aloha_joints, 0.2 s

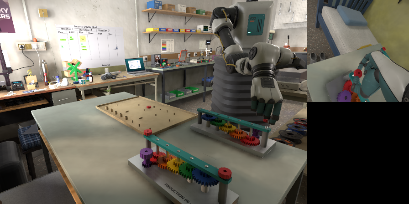R joints 41 -6 64 -16 -69 18, 654 -205 924, -1 -1 -100, 97 -25 0, 11, tips 18 29 106, 18 64 108, 6 45 64, -10 43 56, -22 42 51. Torso joints 405. Base. Camera 1183 -528 1160, -95 -4 -30, -4 100 -3
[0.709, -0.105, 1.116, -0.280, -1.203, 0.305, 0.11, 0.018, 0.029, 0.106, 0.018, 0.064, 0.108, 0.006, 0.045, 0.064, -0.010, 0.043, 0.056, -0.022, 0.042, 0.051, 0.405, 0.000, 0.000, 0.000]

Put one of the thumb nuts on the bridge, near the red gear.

[0.698, -0.107, 1.106, -0.294, -1.178, 0.310, 0.00, 0.017, 0.031, 0.105, 0.019, 0.058, 0.106, 0.006, 0.045, 0.064, -0.010, 0.042, 0.057, -0.021, 0.041, 0.052, 0.405, 0.000, 0.000, 0.000]
